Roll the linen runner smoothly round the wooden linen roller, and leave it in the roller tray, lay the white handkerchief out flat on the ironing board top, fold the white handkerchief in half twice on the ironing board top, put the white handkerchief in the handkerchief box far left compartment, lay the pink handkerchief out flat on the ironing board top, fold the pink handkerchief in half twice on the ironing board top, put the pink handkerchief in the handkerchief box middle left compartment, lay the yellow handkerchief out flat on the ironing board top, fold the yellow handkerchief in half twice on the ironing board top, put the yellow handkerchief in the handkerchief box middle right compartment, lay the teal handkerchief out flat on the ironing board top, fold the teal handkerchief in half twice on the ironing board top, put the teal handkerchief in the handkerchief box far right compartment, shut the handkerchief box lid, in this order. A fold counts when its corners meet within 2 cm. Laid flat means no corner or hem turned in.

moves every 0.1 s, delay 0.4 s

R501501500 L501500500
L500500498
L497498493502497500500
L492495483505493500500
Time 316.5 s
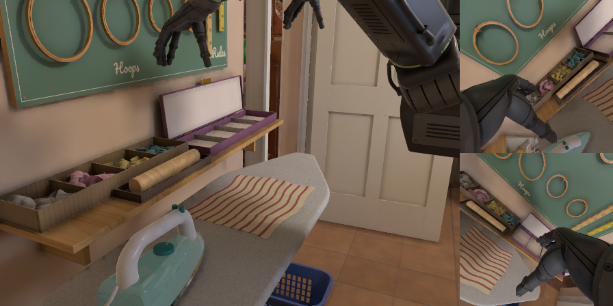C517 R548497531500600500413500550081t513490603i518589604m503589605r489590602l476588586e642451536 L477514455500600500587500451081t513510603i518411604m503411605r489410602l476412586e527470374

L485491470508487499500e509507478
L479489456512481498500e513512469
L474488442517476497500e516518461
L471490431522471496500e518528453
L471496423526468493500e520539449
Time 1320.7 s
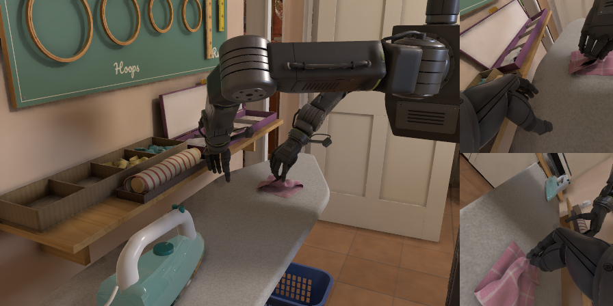C517 R537606531479596517436499423000t511537604i522540605m502540606r490538602l477540592e606536594 L495594509514599502521499402060t513497605i518424606m503424605r489424602l477425592e506515422

R515486511500499504500e522488509
R516488511501499504500
R517489512500499504500
R518491513500500504500
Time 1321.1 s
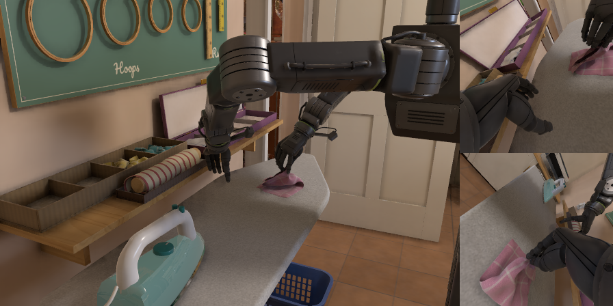C517 R541600534475595517437497423000t511537604i522539605m502540606r490538602l477540592e612534596 L495594509514599502521499402060t513497605i518424606m503424605r489424602l477425592e506515422

R517492514499500504500
R518493515498500505500
R518494515497500505500
R519494517497500505500
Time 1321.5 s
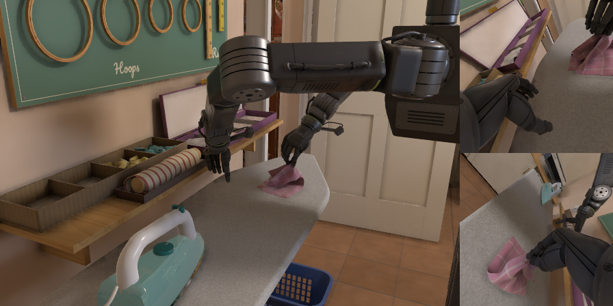C517 R545596538471594517438495422000t511537604i522540605m502540606r490538602l477540592e619530599 L495594509514599502521499402060t513497605i518424606m503424605r489424602l477425592e506515422

R518495516498500504500
R514497512499500503500
R508499506
hold
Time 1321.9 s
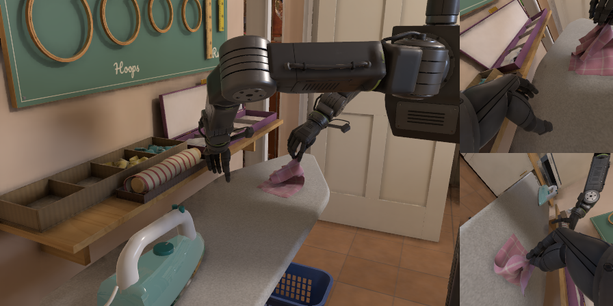C517 R550594543466593515438490422000t511537604i522540605m502540606r490538602l477540592e629529601 L495594509514599502521499402060t513497605i518424606m503424605r489424602l477425592e506515422

hold
hold
hold
hold
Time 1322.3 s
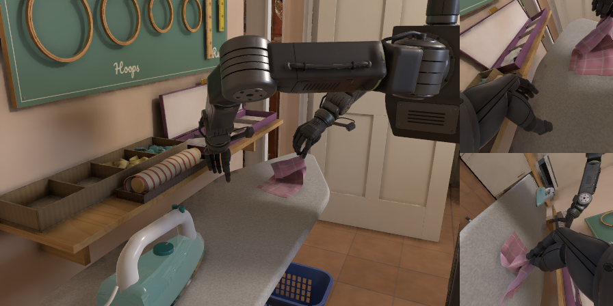C517 R554592546463592514438487422000t511537604i522540605m502540606r490538602l477540592e638527601 L495594509514599502521499402060t513497605i518424606m503424605r489424602l477425592e506515422

hold
hold
hold
hold
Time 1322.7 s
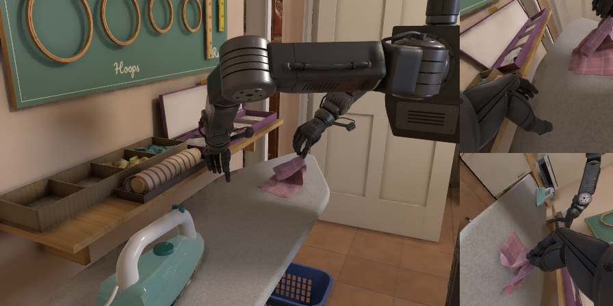C517 R554592546463592514438487422000t511537604i522540605m502540606r490538602l477540592e638527601 L495594509514599502521499402060t513497605i518424606m503424605r489424602l477425592e506515422

hold
hold
hold
hold
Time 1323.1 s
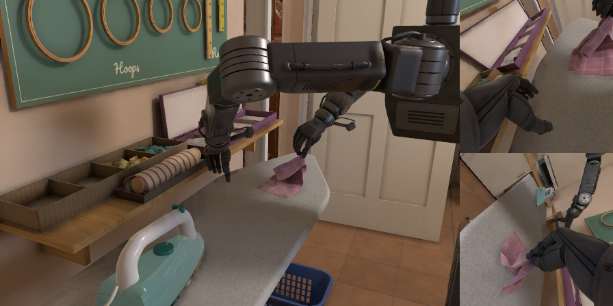C517 R554592546463592514438487422000t511537604i522540605m502540606r490538602l477540592e638527601 L495594509514599502521499402060t513497605i518424605m503424605r489424602l477425592e506515422

hold
hold
hold
hold
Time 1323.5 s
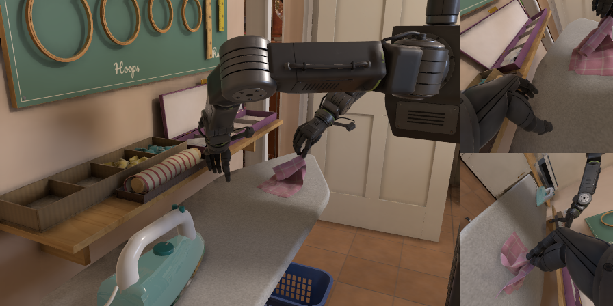C517 R554592546463592514438487422000t511537604i522540605m502540606r490538602l477540592e638527601 L495594509514599502521499402060t513497605i518424606m503424605r489424602l477425592e506515422

hold
L512503504499505504500t500502500i500499500m500499500r500499500l500497499e499499505
L523505508497510509500t500503500i500497500m500497500r500497500l500495498e498499511
L532508511495514513500t500504500i500496500m500496500r500496500
L534509512495516514500
L533511513495517515500t500504500i500497500m500496500r500497500l499496498
L531511513495517515500i500497500r500497500
L530513512495517515500t500504500i500496500m500496500r500496500l499495498
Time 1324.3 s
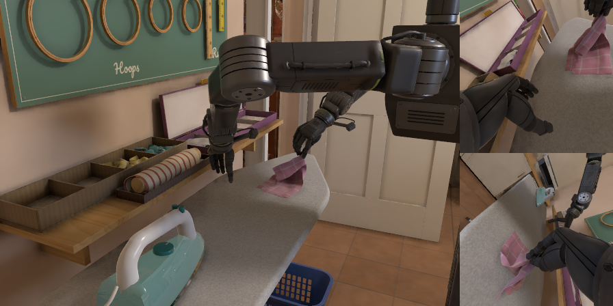C517 R554592546463592514438487422000t511537604i522540605m502540606r490538602l477540592e638527601 L498595510509600500516499401063t513499605i518423606m503423605r489422602l477422591e506515423

L528514512495517515500
L527514512494517515500t500504500i500497500m500496500r500496500l499495498
L524514512495517514500
L523515511496512510500
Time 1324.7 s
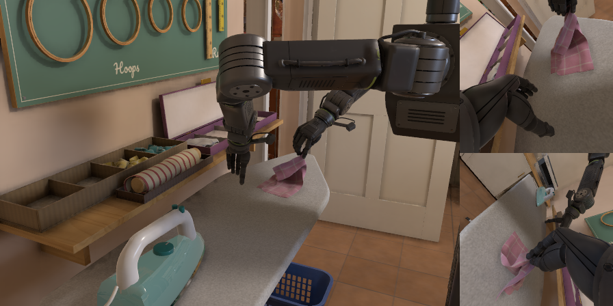C517 R554593546463592514438487422000t511537604i522540605m502540606r490538602l477540592e638526601 L507598514493600494499494400072t512503605i518418606m503418605r489418602l477421590e506515429

L520516510
L518517510
L516518510500501501500
L514519510
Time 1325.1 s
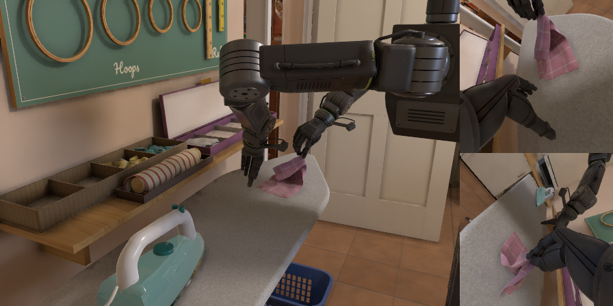C517 R554593546463592514438487422000t511537604i522540605m502540606r490538602l477540592e638526601 L515603518475596491481486403080t512507604i518414605m503414605r489414602l476415588e506518438

L513519509
L509514507
hold
hold
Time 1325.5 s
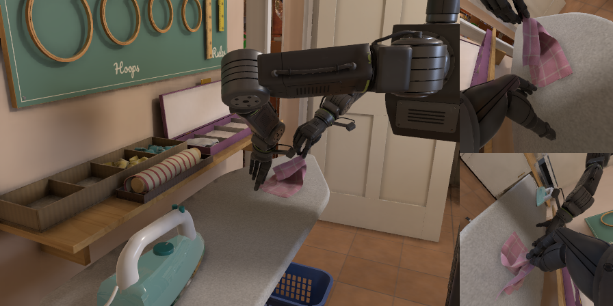C517 R554592546463592514438487422000t511537604i522540605m502540606r490538602l477540592e638526601 L520607521473596491479485403080t512507604i518415605m503414605r489414602l476415588e506522442

hold
L501501499
hold
hold
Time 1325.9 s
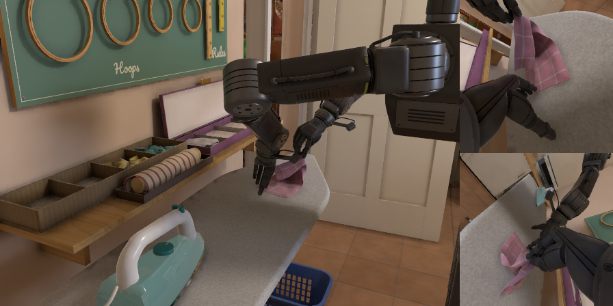C517 R554593546463592514438487422000t511537604i522540605m502540606r490538602l477540592e638526601 L522611523473596491479485403080t512507604i518415605m503414605r489414602l476415588e507526445

L501503498
L501505498
L501505498
L501504499
L501503499
L501503499
hold
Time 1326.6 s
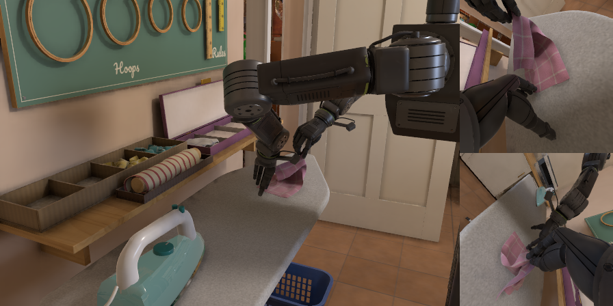C517 R554593546463592514438487422000t511537604i522540605m502540606r490538602l477540592e638526601 L522612523473596491479485403080t512507604i518415605m503414605r489414602l476415588e507527445

L501503499
hold
L501502500
L499502501
